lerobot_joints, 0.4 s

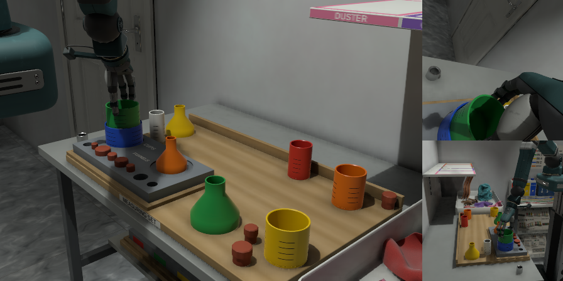R joints -41 53 108 -18 -2, 473 375 145, 1 -2 -100, 74 67 -1, 75, tips 15 3 125, 21 92 125, 4 93 126. Torso joints 842. Base. Camera -62 -587 477, 61 71 -37, 76 -65 1
{"j1.pos": -40.8, "j2.pos": 53.5, "j3.pos": 107.6, "j4.pos": -17.8, "j5.pos": -1.9, "grip.pos": 78, "thumb_x.pos": 15.4, "thumb_y.pos": 3.1, "thumb_z.pos": 124.5, "index_x.pos": 21.2, "index_y.pos": 92.4, "index_z.pos": 125.3, "middle_x.pos": 3.9, "middle_y.pos": 92.9, "middle_z.pos": 125.6, "t1.pos": 841.5, "forward.pos": 0.0, "left.pos": 0.0, "turn_left.pos": 0.0}

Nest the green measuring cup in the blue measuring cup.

{"j1.pos": -40.8, "j2.pos": 55.0, "j3.pos": 106.9, "j4.pos": -18.7, "j5.pos": -1.8, "grip.pos": 62, "thumb_x.pos": 15.4, "thumb_y.pos": 17.9, "thumb_z.pos": 124.6, "index_x.pos": 21.2, "index_y.pos": 83.4, "index_z.pos": 126.5, "middle_x.pos": 4.7, "middle_y.pos": 88.2, "middle_z.pos": 125.5, "t1.pos": 841.5, "forward.pos": 0.2, "left.pos": 0.0, "turn_left.pos": 0.0}
